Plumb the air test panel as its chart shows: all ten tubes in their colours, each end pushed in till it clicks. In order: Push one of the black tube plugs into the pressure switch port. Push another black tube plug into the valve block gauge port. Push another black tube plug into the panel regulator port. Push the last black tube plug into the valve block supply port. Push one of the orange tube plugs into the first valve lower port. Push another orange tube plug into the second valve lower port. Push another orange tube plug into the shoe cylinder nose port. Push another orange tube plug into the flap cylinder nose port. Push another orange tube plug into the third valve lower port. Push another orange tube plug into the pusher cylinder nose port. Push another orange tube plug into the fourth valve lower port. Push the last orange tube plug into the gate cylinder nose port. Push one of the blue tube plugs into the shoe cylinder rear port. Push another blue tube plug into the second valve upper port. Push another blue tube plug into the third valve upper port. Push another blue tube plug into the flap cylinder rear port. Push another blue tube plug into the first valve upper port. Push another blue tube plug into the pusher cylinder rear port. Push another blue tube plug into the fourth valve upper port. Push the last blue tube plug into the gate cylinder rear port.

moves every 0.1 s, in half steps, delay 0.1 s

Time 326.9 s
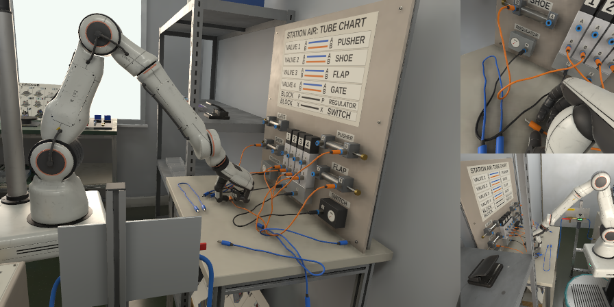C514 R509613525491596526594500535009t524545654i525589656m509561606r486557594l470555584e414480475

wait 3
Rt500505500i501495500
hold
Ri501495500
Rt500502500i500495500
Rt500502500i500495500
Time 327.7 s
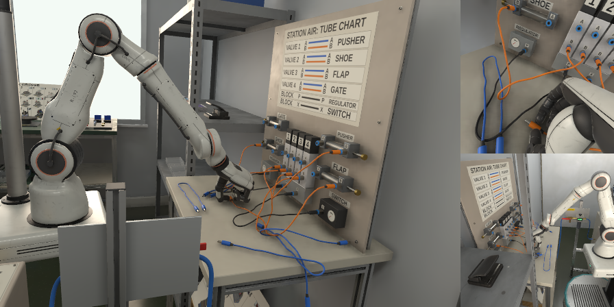C514 R510613525491596526594500535002t525549654i526584657m509561606r486557594l470555584e414480475

Rt499503500i500495500
Rt500503500i501495500
Rt500501500i500498499
R497502499t501506497i501493496m500500497r500500497l501500498
Rt502512493i503488492m500499495r500500496l501501496
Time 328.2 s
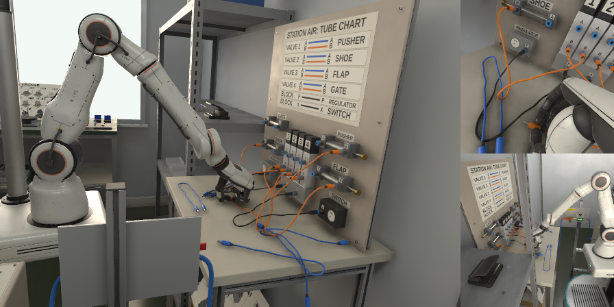C514 R510613525491596526594500535000t524551655i526579657m509561605r486557594l470555584e414480475

Rt502514493i503487492r500500496
Rt502514494i502486493m500500495r500500496l501501496
Rm500500495r500500496l501501497
R500500500m500500496r500501496l501501497
Rm500500496r500501496l500501497
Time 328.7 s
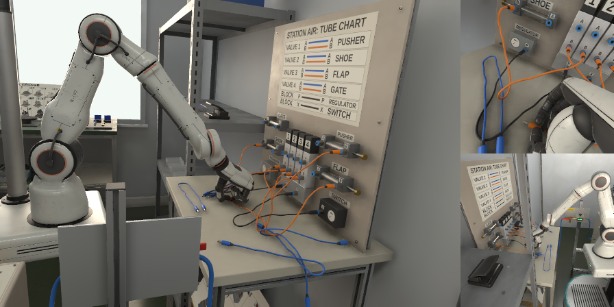C514 R509613525491596526594500535000t524553654i526577656m509561597r486557587l470557578e414480475

R499502498m500500496r500501496l500500497
Rm500500496r500501496l500501497
Rm500501497r499501497l500501497
hold
Rm500502498r499502498l500501499
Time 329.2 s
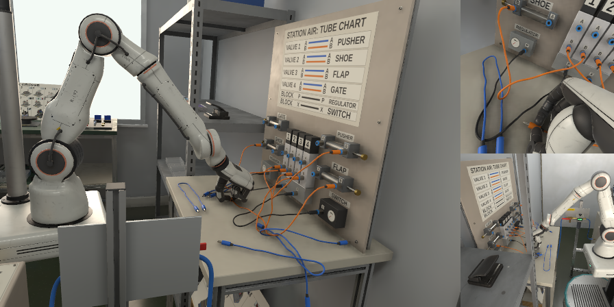C514 R510613525491596526594500535000t524553654i526577656m509562591r486559581l469559573e414480475

hold
R495500498
R490494495
R481484494501502502500
R474470493503502503500
R473460495506504504500
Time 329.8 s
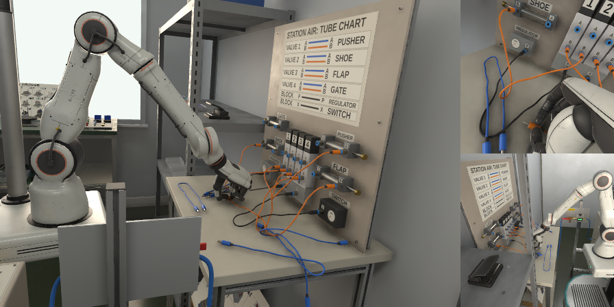C514 R506610524490596527594500534000t524553654i526577656m509563590r485560580l469560573e409479474

R478456498507506506500
R485452499508508510500
R493446503512510515500
R498440505512512519500
R500436506510516522500
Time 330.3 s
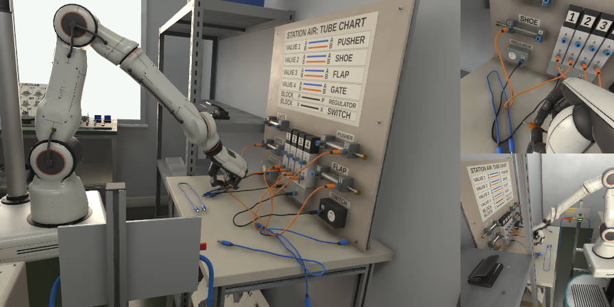C514 R502596525483591537596507526000t524553654i526577656m509563590r485560580l469560573e399476472

R497434503508516521500
R488428502503516520500
R482424503502518521500
R475418503499522520500
R476420505497524520500
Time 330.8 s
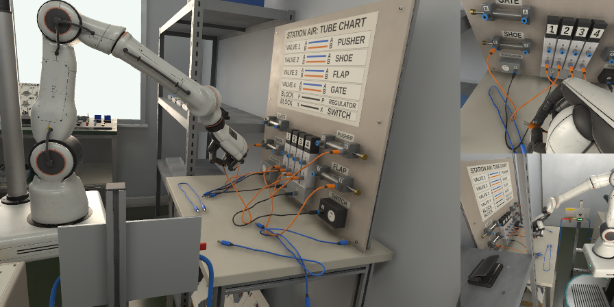C514 R499578527475586544597523510000t524553654i526577656m510563590r485560580l469560573e392475470

R483422513497524520500t503515493m500501499r500501499
R497432525495526521500
R515442539495530521500
R531454552495532521500
R545464566495536521500
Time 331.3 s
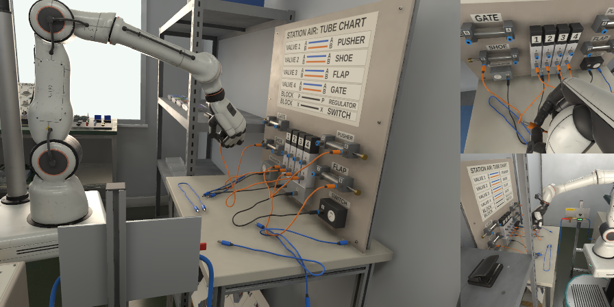C514 R499559535473583549589542480000t524553654i526577656m509564589r486561579l469560572e390475471

R553474576494540519500
R557478583496542517500
R556476586495546515500
R551474588495550510500
R540470588496552506500
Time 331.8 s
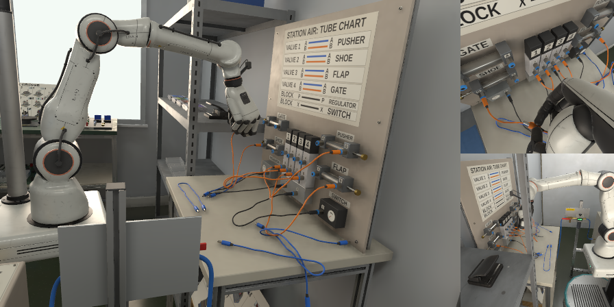C514 R515552558483582554564551443000t524553654i526577656m509564589r486561579l469560572e412481485

R530466585495552504500
R523468577496550500500
R520476569499544496500
R519490555501534497500
R523504538501524497500
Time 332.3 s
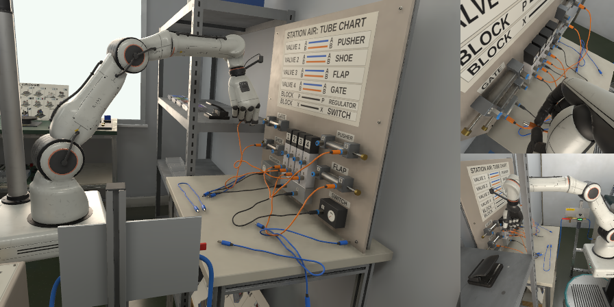C514 R523546578507585552532548418000t524553654i526577656m509564589r486561579l469560572e425493504

R524512523503514497500
R519512510
R510504503502500499500
R504500499
hold
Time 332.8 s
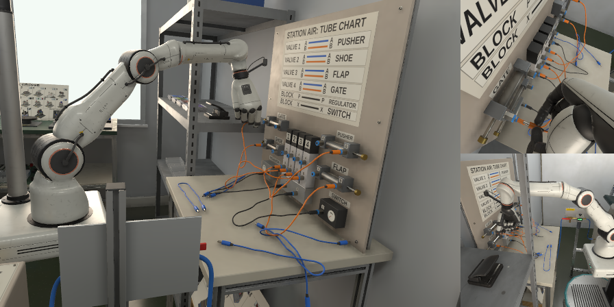C514 R528548582512585552527548416000t524553654i526577656m509564589r486561579l469560572e429498508

R499498496
hold
hold
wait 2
R503498501501502502500t504517491i503485491
R507498502500504504500t504518491
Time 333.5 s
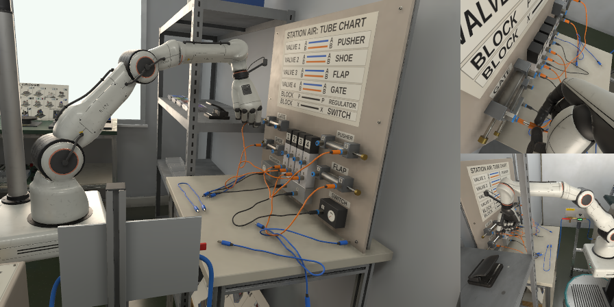C514 R528548582512584552527548417000t524553654i526577656m509564589r486561579l469560572e430499509

R510502503500506504500
R510500503500506504500i503484491
R508498503l500500499
R507500502499504503500t504515493i501487493r500501499
Rt503514493
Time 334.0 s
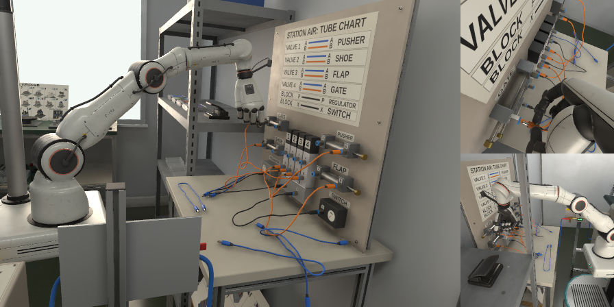C514 R530548584511585551522548415000t525553654i531577657m509564589r486561579l468560572e435506512

Rt503511495i498490495
Rt503510495i500491495m500500499
Rt502509496i500492496
R499498498
Rm500500501
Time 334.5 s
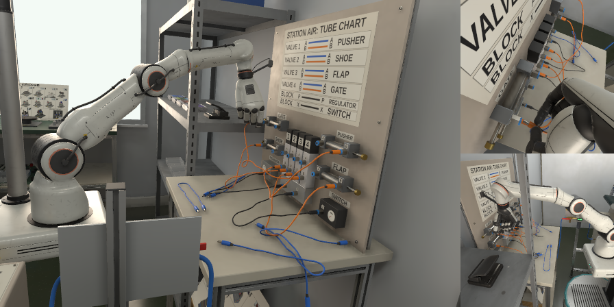C514 R531549584511586551521548415000t526553655i526577657m510564588r486561579l468560572e437508514

hold
hold
hold
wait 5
R499498498
hold
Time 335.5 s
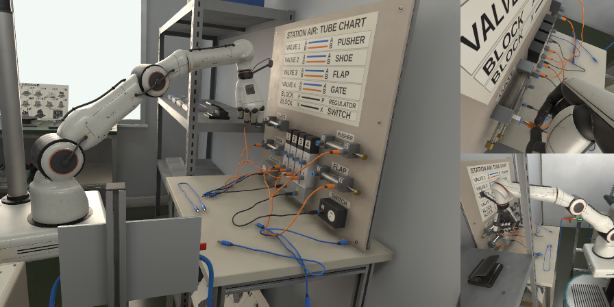C514 R531549584511586551521548415000t526553655i526577657m510564589r486561579l468560572e437508514

R500496500
hold
R500498500
R502500499
R504498499
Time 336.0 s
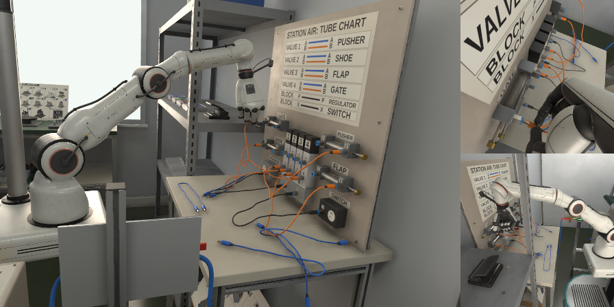C514 R531548585511586551521548415000t526553655i526577657m510564589r486561579l468560572e438510515

R504496499
R504498499t502510495l501500501
Rt502512494i502489495
Rt503514493i503487493
Rt503516492i503486492
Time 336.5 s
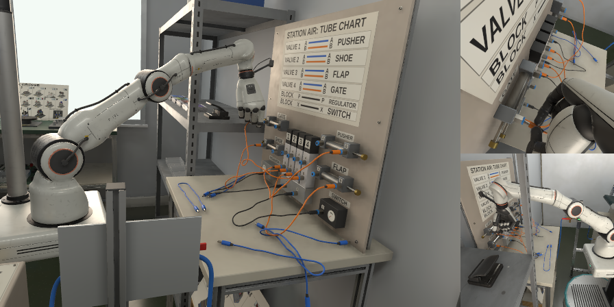C514 R532548585511585551520548415000t525553655i526578657m510564589r486561579l469560572e439512516

Rt504518490i503483490
R496498495t504519490i503482489
R492498495
R492498495
Rt503515492i503486492
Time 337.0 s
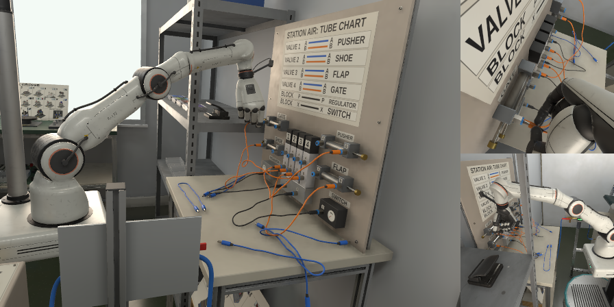C514 R531549585511585551521548415000t525554655i526578657m510564589r486561579l469560572e437509514

Rt502511494i502490494m500500498r499501499l500500499
Rt502508496i501492496m500500499
Ri501492496
Rt502509495m500500501l501500500
Rr500499500l501500501
